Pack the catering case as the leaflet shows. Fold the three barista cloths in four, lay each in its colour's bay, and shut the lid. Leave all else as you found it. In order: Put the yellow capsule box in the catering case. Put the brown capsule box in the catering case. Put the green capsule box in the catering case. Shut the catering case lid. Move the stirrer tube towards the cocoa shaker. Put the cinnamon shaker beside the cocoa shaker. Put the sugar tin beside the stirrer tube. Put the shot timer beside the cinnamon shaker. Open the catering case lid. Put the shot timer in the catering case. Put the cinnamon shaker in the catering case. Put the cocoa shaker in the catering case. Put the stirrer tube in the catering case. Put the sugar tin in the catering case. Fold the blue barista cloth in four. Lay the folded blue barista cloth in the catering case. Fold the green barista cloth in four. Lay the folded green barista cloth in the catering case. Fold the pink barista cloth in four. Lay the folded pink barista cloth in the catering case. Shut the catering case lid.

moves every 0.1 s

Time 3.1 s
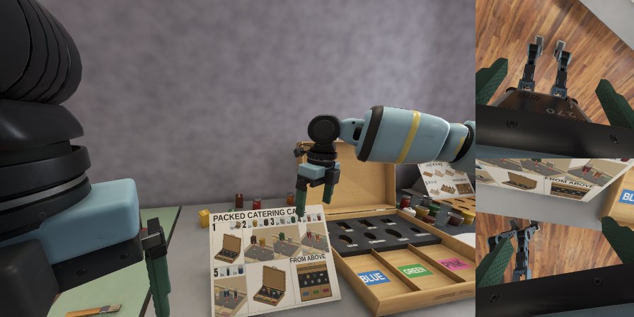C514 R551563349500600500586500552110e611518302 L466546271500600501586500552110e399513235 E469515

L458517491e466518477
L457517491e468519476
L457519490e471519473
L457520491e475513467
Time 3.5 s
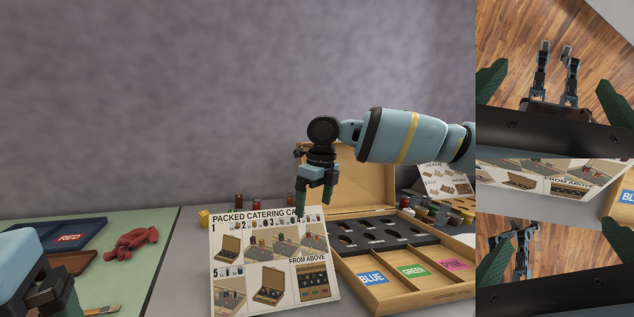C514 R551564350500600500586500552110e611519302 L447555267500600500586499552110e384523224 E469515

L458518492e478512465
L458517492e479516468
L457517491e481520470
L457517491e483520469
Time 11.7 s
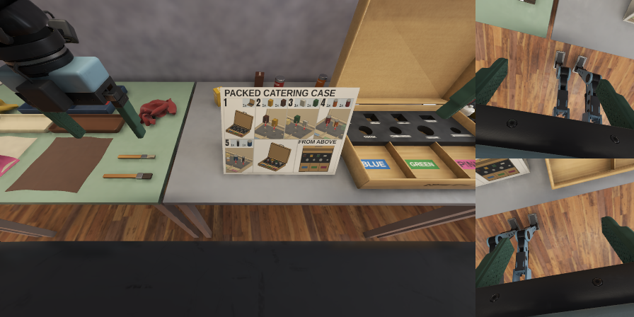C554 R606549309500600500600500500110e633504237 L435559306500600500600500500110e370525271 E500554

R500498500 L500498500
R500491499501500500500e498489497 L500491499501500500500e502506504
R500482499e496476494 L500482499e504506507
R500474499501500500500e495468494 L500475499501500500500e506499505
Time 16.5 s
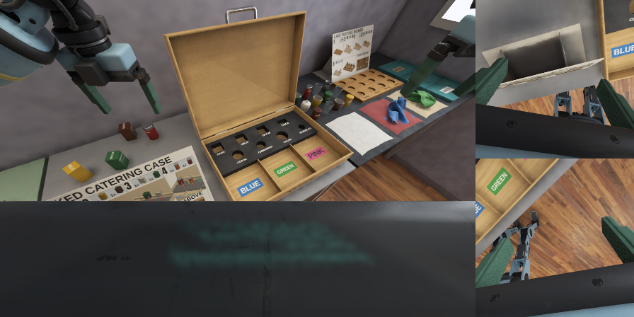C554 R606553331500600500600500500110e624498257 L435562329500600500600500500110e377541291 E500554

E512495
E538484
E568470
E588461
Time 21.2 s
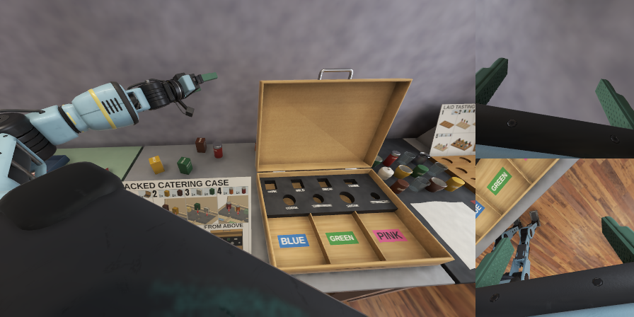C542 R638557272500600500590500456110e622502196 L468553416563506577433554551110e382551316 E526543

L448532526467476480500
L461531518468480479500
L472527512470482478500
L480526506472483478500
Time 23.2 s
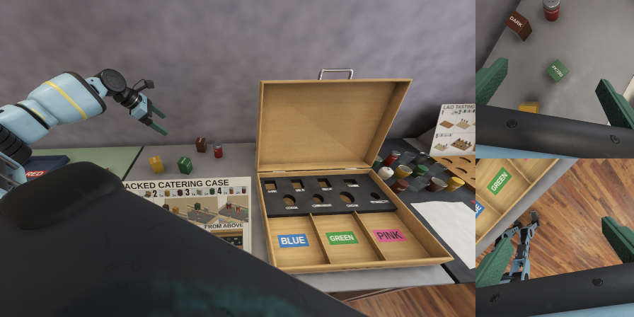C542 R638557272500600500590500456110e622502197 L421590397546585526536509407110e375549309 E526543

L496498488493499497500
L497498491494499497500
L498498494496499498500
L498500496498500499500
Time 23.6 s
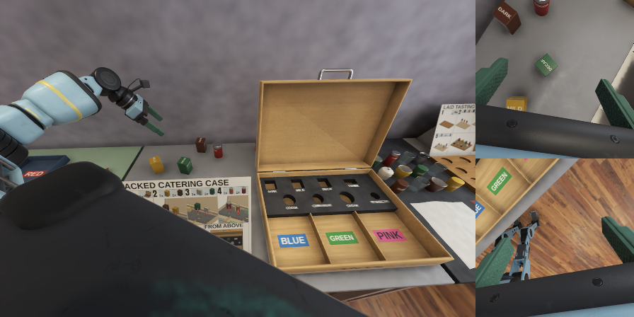C542 R638557272500600500590500456110e622502197 L420589393548585520538500407110e374549308 E526543

hold
L500500500
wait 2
L499500499
L496500498500499500500 B501500498
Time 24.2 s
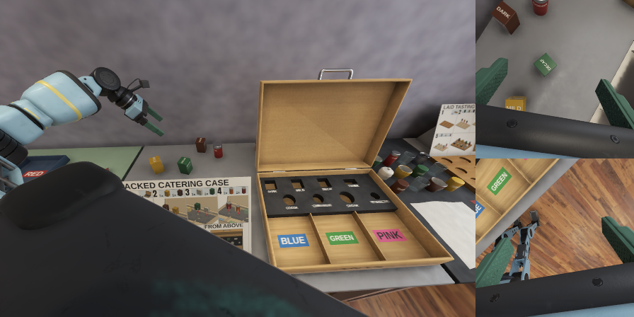C542 R638557272500600500590500456110e622502197 L419589393549585520537500407110e374549308 E526543

L491500495 B502499494
L488500493500498500500 B503499491
L485500491500498500500 B505499489
L481500488500498500500 B506498487
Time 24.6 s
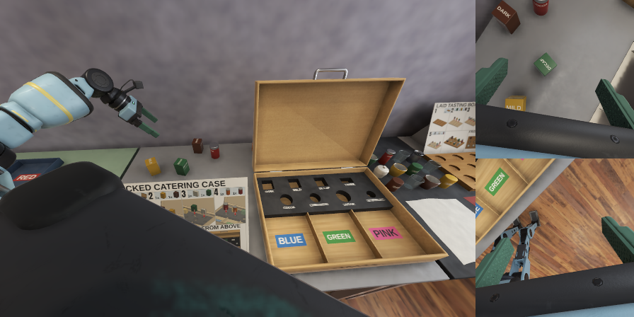C542 R638557272500600500590500456110e622502197 L414589390548585521539500408110e371548304 E526543

L477501486500497500500 B506497485
L476500484500496500500 B507497483
L474499481500496500500 B508498481
L472500480499496500500 B509498480
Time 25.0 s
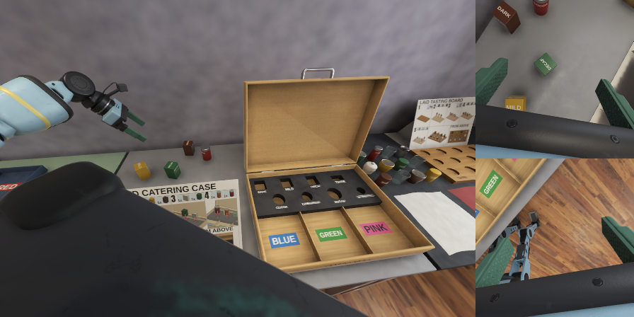C542 R638557272500600500590500456110e622502197 L404589383547585524544501410110e365547294 E526543

L470501479499496500500e488501474 B509497479
L470500478500496500500 B509496478
L470499476500495500500 B509496477
L471500475500495500500 B509497477
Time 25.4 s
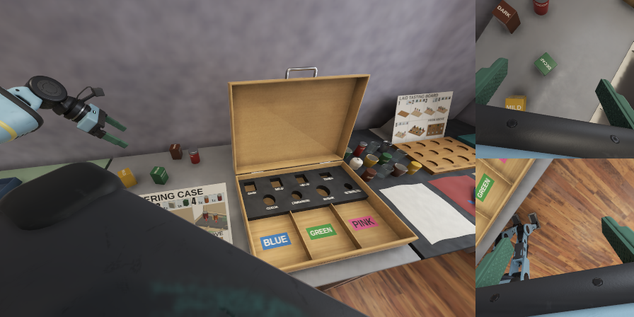C543 R638557272500600500590500456110e623502195 L392589374546585526550500413110e361547283 E526543

L471501476500496500500 B509497478
L471501477500496500500 B509497478
L474500477499496500500 B509497479
L477500477499496500500 B508497480
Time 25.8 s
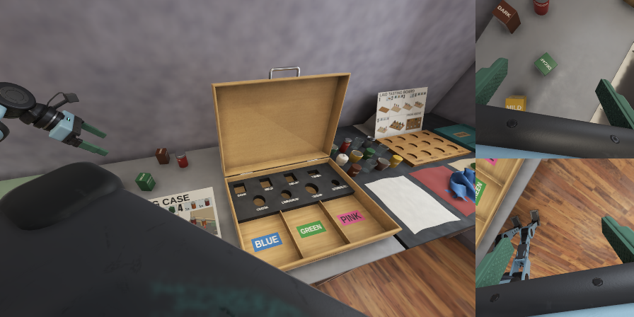C542 R638557272500600500590500456110e623502196 L378590363543585529556500417110e358546269 E526543

L479500479500497500500 B507497482
L480500481500497500500e498503480 B507498484
L483500484500497500500e499504483 B506498486
L486500487500498500500 B505499489
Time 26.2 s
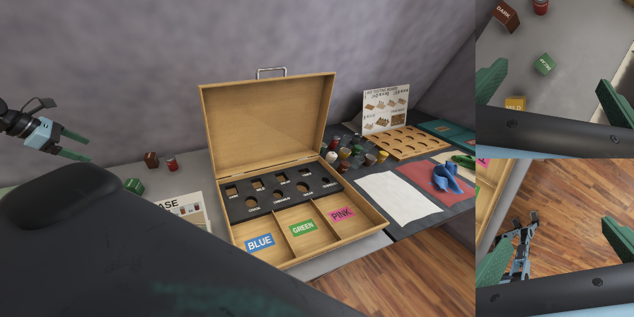C542 R638557272500600500590500456110e622502196 L370589355542585531560500420110e357547262 E526543

L490500489500499500500 B504499491
L493499492500499500500 B503499494
L496500496500499500500 B501499496
L498500498
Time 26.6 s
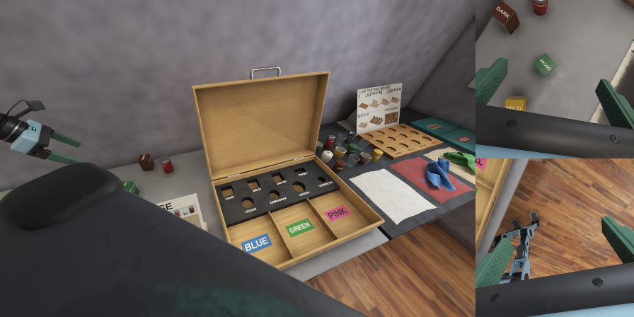C542 R638557272500600500590500456110e622502196 L366589351541585532562500421110e356547257 E526543

hold
hold
hold
hold
hold
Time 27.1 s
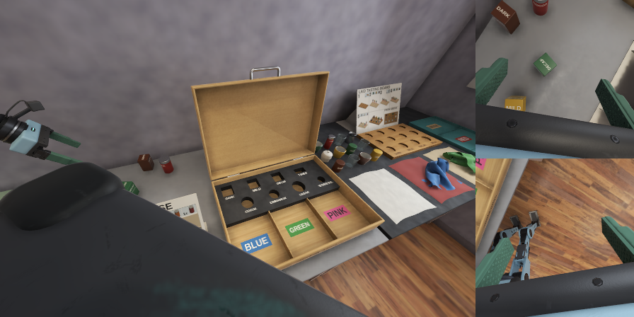C542 R638557272500600500590500456110e622502196 L366589350541585532562500421110e356547257 E526543

hold
L488517500496498504496
L477534500492497509491
L472540499490497511500
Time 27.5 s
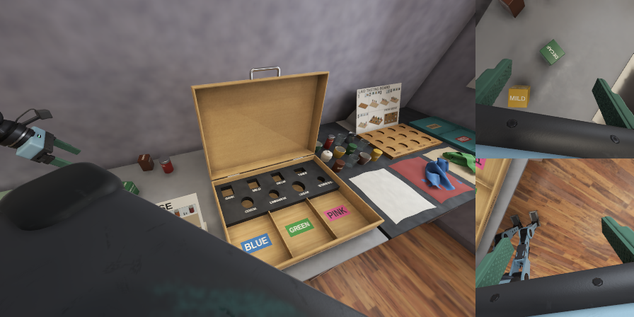C542 R638557272500600500590500456110e622502196 L359599350533591527564499423101e356546259 E526543

L471539498490496511496
L472538499490496511500
L473538500490496511495
L472538500491496511500
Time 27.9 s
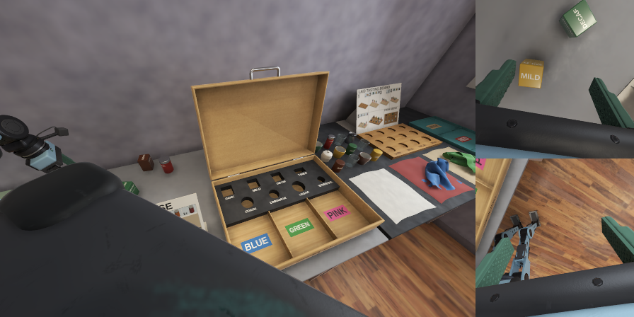C542 R638557272500600500590500456110e622502196 L347616350517598514568499427092e357545269 E526543

L471537499491497511496
L471537498490497511500
L473534498491496511500
L484520499495498507500
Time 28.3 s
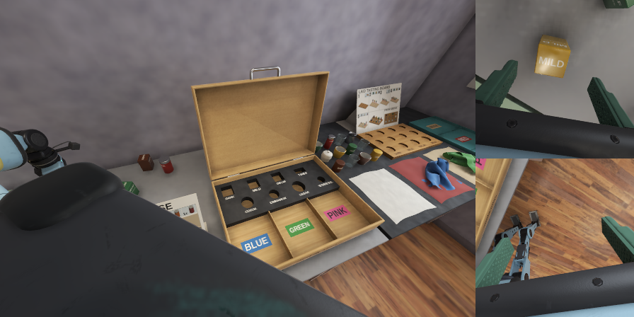C542 R638557272500600500590500456110e622502196 L336630349502600502572499430088e360547281 E526543

L495507499
hold
hold
L501513500500499500496
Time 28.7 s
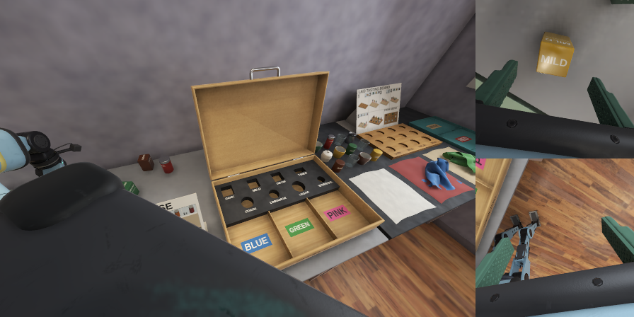C542 R638557272500600500590500456110e622502196 L335632349500600501572500431088e361548283 E526543

L503527500500498500492
L503532500
L502531500500499501497
L500531500
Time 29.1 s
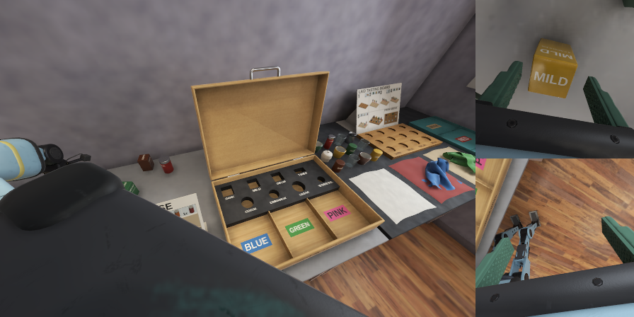C542 R638557272500600500590500456110e622502196 L336646349500600500573500432077e363550288 E526543

L500528500
L500517500
hold
hold
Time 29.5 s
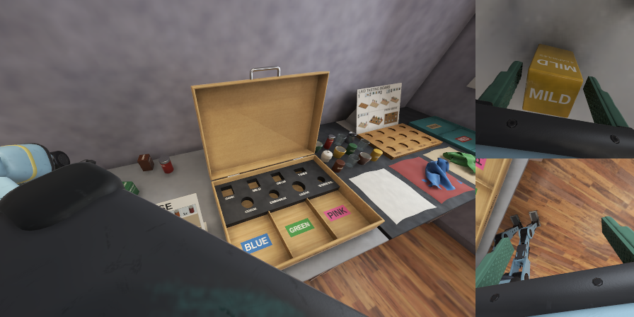C542 R638556272500600500590500456110e622502196 L336652349499600500573501432077e365553293 E526543

hold
L500500500500500500494
hold
hold
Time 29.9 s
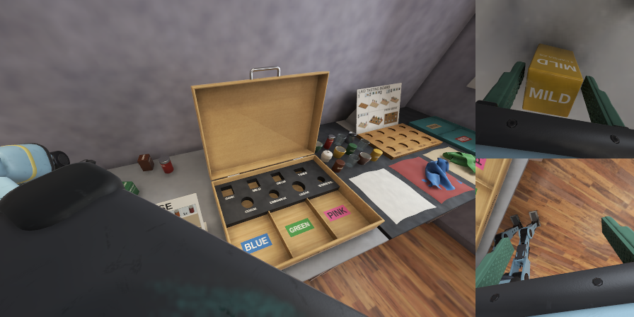C542 R638557272500600500590500456110e622502196 L336652349499600500573501432071e365553293 E526543

L499500500500500500494
hold
L500500499500500500494
hold
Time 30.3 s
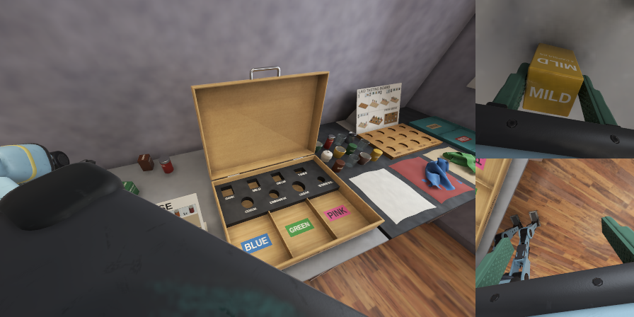C542 R638557272500600500590500456110e622502196 L336652349499600500573501432059e365553293 E526543

L500499500500500500494
hold
L500500500500500500494
hold
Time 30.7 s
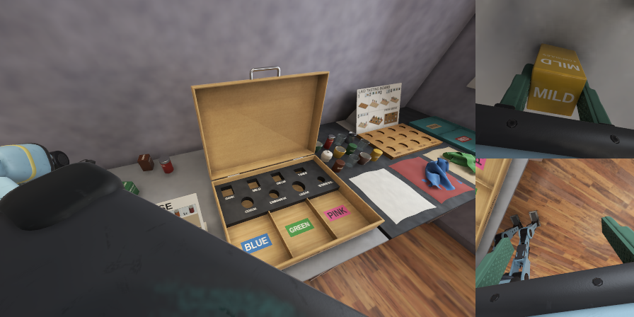C542 R638557272500600500590500456110e622502196 L336652349499600500573501432050e365553293 E526543

L500501500500500500494
hold
L500500500500500500494
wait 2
L502481501
L503461501
L503451501e489489472
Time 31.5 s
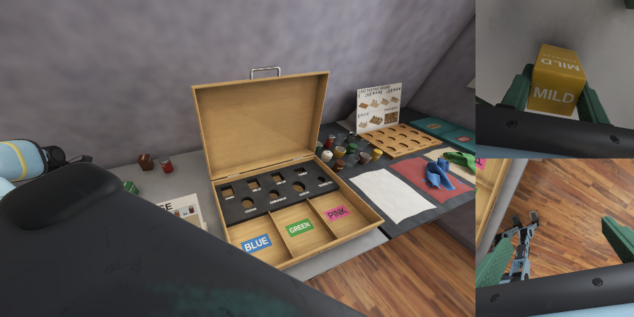C543 R638556272500600500590500456110e622502196 L336644349499600500573501432049e363550287 E526543

L506451501e491493476
L512456502499499499500e494494480
L518462501500497499500
L529474499500493500500
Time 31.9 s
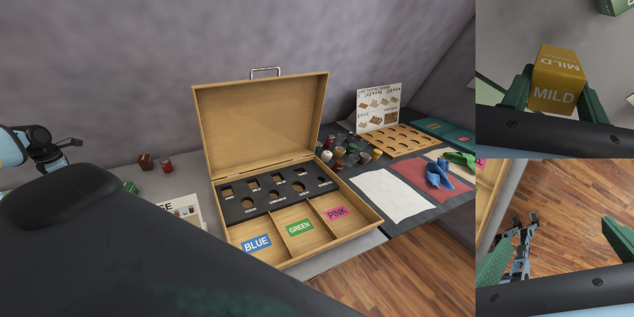C542 R638556272500600500590500456110e622502196 L340626350500600500574500433049e359546278 E526543

L539481498500490500500
L545486498499488499500
L547488497499488499500
L547488497500488499500
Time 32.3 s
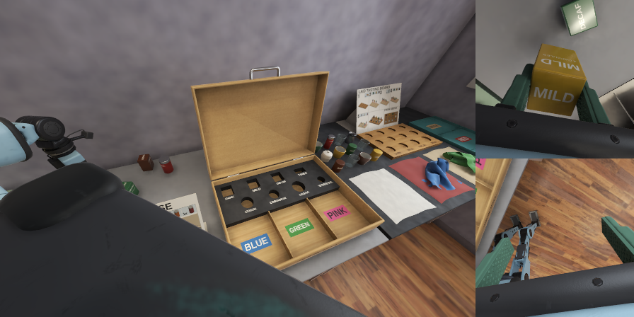C542 R638556272500600500590500456110e622502196 L357618349500600500584500446049e358544274 E526543

L547488497500488499500e499501498
L548488496500488499500e500503502
L548488497500489500500e501502506
L547489497499489500500
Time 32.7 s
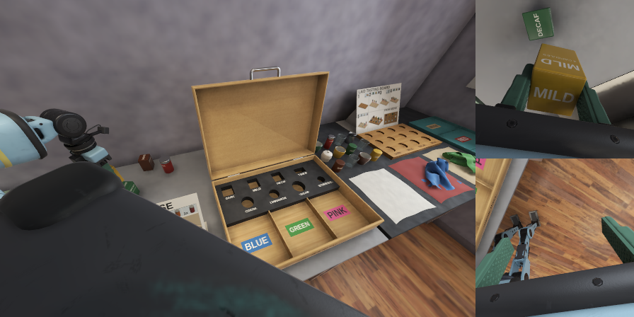C542 R638557272500600500590500456110e623502197 L378613347500600500592501461049e359544275 E526543

L548488499500488499500
L548490498500488499500
L548490498500488499500
L549492500500489499500
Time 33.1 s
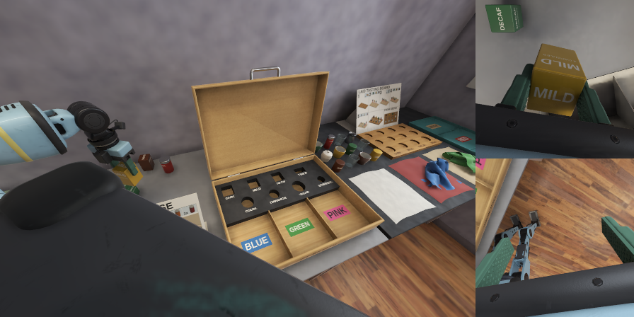C542 R638557272500600500590500456110e622502197 L402607347500600501598500481049e360545282 E526543

L550495501499490500500
L551498503499491500500
L550499505500491500500
L550500505500491499500
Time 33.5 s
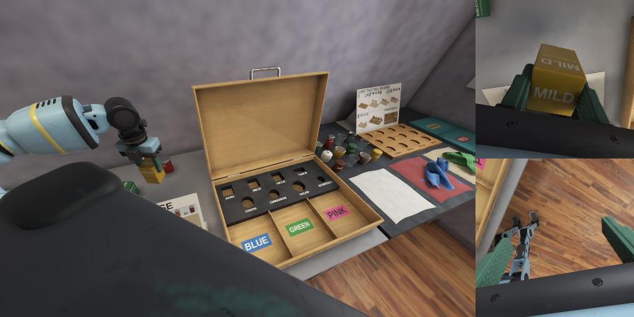C542 R638557272500600500590500456110e622502197 L424606348500600500600500495049e367548296 E526543

L549500505500491499500
L549500504500491500500
L549499505500491500500
L548499506501491500500e531504534
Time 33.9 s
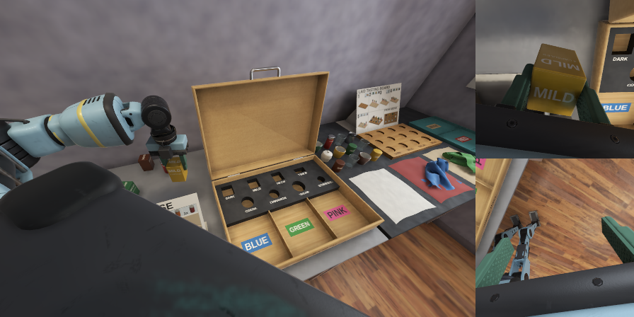C542 R638557272500600500590500456110e622502197 L446606350500600500600500509049e378552312 E526543

L546500506501492500500
L546500506500492499500
L547501506500492499500
L546505508500493500500
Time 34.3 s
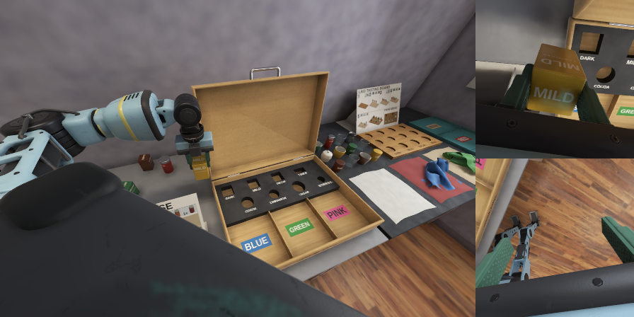C542 R638557272500600500590500456110e622502196 L466606352500600500598500521049e394554325 E526543

L545508511500495500500
L544511514500497500500
L544512516501498499500e542504517
L545512516501498499500
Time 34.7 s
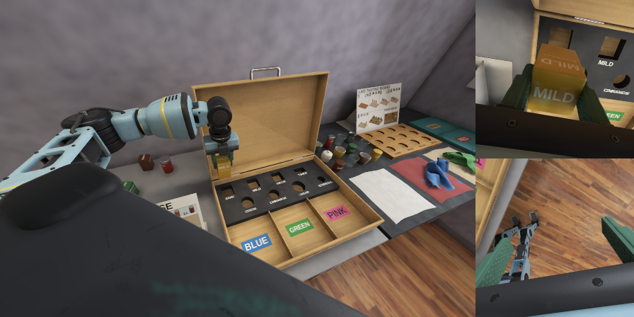C542 R638557272500600500590500456110e622502196 L486611358500600500596500527049e413557334 E526543

L545511516501498499500
L545514516500497500500
L544516516500497500500
L538521514
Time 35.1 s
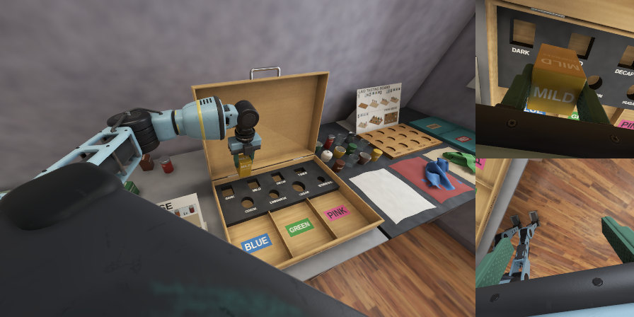C542 R638557272500600500590500456110e622502196 L506617365500600499595501531049e434560338 E526543

L530528511501499499500
L522538508
L515541506e522516496
L508528503e512509498
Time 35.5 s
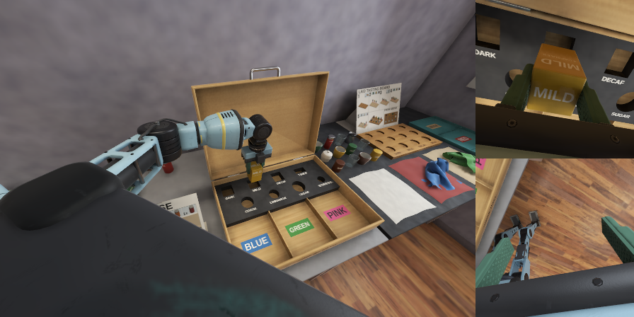C542 R638557272500600500590500456110e622502196 L517632368500600500595500532049e447567337 E526543

Le503503500
hold
hold
hold
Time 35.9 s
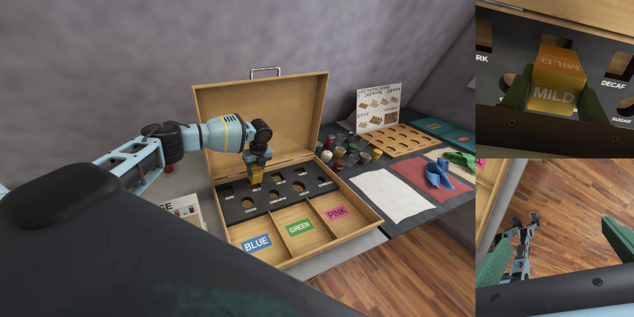C542 R638556272500600500590500456110e622502196 L517634368500600500595499532049e448568337 E526543

L499507501
L498514502500500501500
L497516502
L498514502
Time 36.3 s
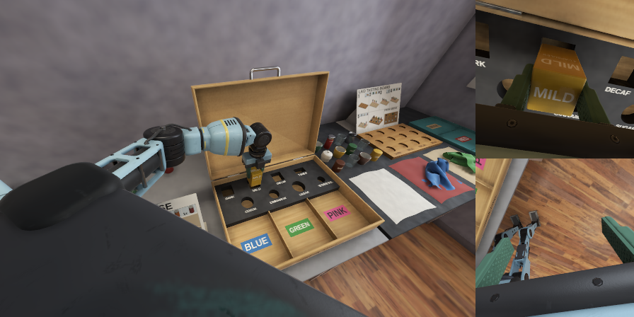C542 R638557272500600500590500456110e622502196 L517639369499600500595501532049e448570336 E526543

L499508501
hold
hold
L500500500
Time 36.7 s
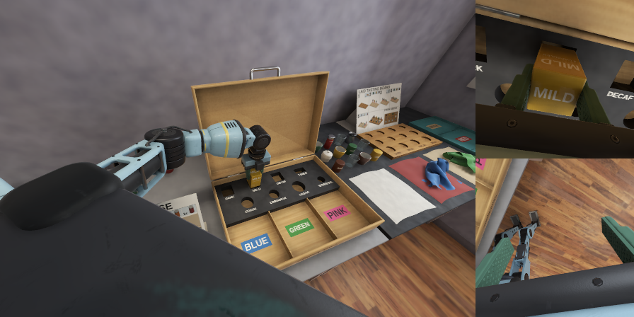C542 R638556272500600500590500456110e622502196 L516641369500600500595500532049e448571336 E526543

hold
L500503500
L500504500
L499505500
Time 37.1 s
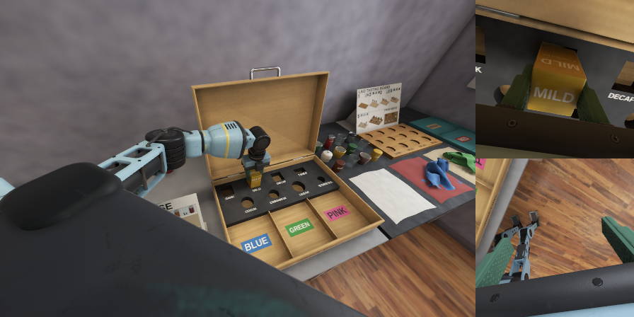C542 R638557272500600500590500456110e622502196 L516642369500600500595500532049e449571336 E526543

L499505500
L500506500
L500505500
L500505500
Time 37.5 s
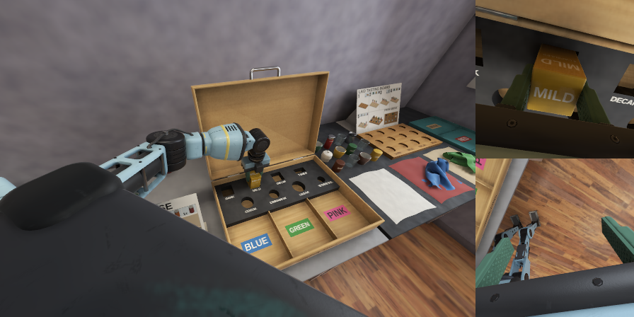C542 R638557272500600500590500456110e622502196 L516644369500600500595500532049e449573335 E526543

L500505500
L500506500
L500505500
L500505500
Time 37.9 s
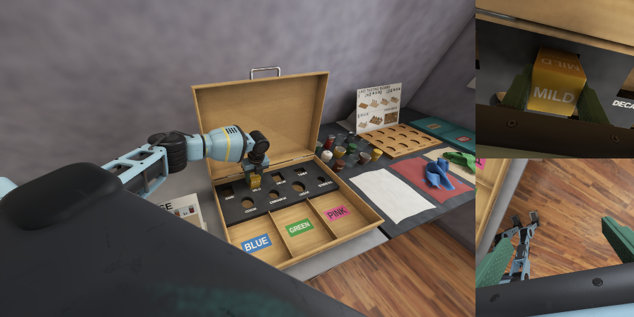C542 R638557272500600500590500456110e622502196 L516647369500600500595500532049e449574335 E526543

L500505500
L500505500
L499505501
L499505501499499500500
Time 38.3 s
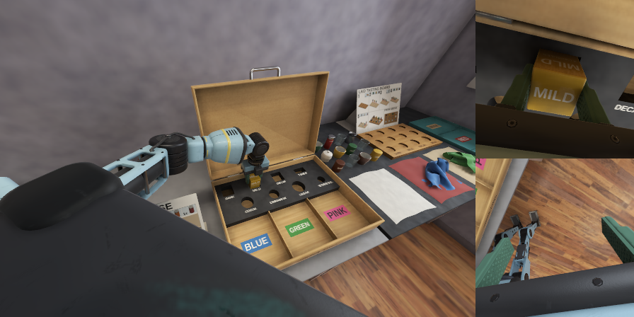C542 R638557272500600500590500456110e622502196 L516649369500600500595500532049e450575334 E526543

L500505500
L500507499500500500500
L500500500
hold
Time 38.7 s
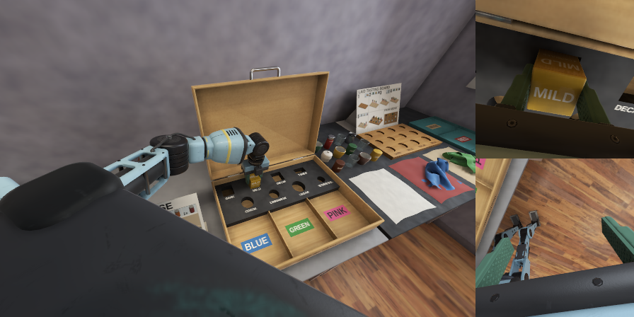C542 R638557272500600500590500456110e622502197 L516649370500600500595500533049e451575335 E526543

hold
hold
hold
hold
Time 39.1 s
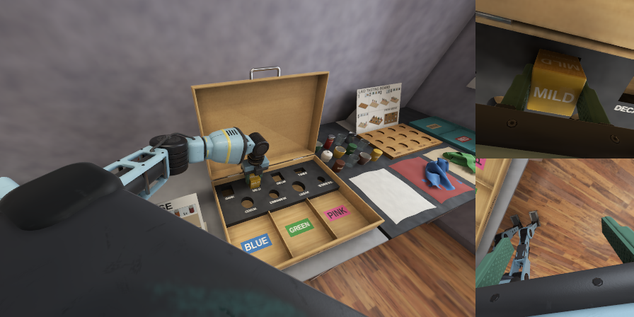C542 R638556272500600500590500456110e622502196 L516649370500600500595500533049e450575334 E526543

L500500499500500500523
hold
L499500500
hold
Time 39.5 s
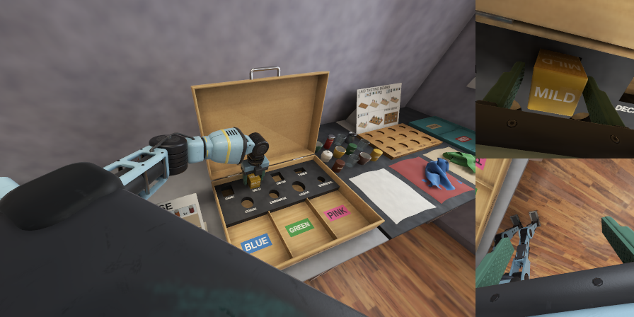C542 R638556272500600500590500456110e622502196 L516649369500600500595500533072e450575334 E526543

hold
hold
L501480500500500500503
L502459500500500500505
L497451499
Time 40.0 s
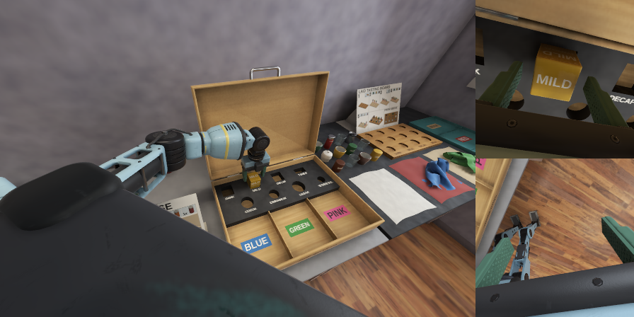C543 R638556272500600500590500456110e622502196 L516640369500600500595500533077e448571336 E526543

L489457496
L481460495e475479506
L475463492
L470467489
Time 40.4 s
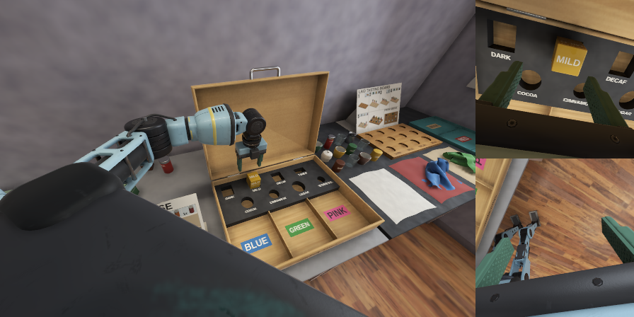C542 R638557272500600500590500456110e622502196 L509622367500600500595500533077e437563338 E526543

L466472487
L462479486501500500500
L459487486502501501500
L456492485502501502500
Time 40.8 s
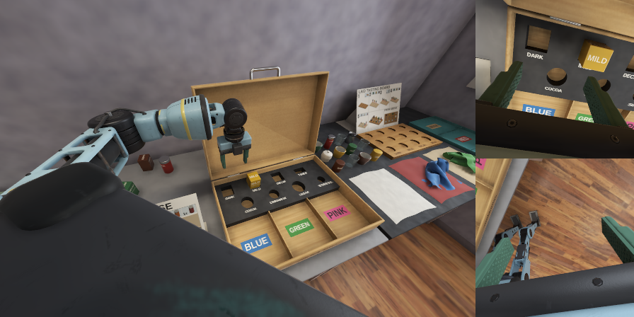C542 R638557272500600500590500456110e622502196 L492612361500600502595500532077e419559336 E526543

L454494485502501501500
L453495486502501501500e455492482
L453495488502501501500e456491480
L454496489503501501500e458492477
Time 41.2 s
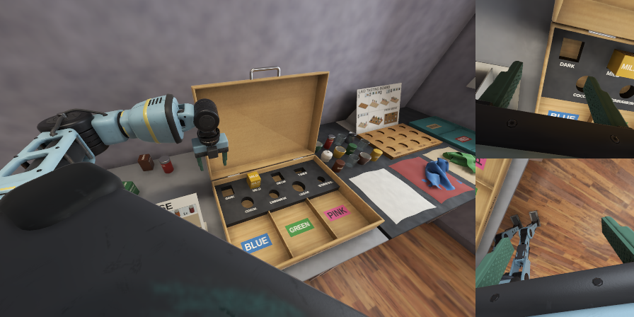C542 R638556272500600500590500456110e622502196 L472609355499600507595499531077e399556329 E526543

L454497490503501502504
L454497497503501502500
L453501504503502501500
L454503510504502501500
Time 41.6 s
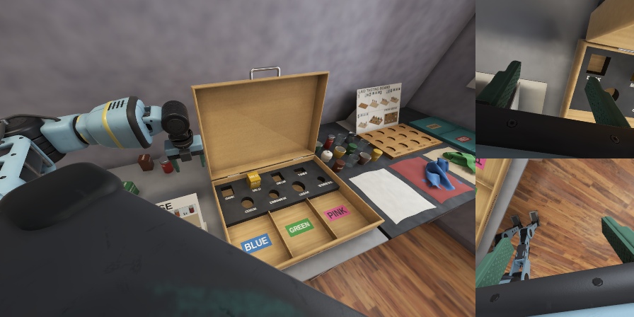C542 R638557272500600500590500456110e622502196 L452609354497599512596500528081e382553316 E526543

L454503513505501502500
L454504515505501502500
L454505515505502501500
L454505516505502501500
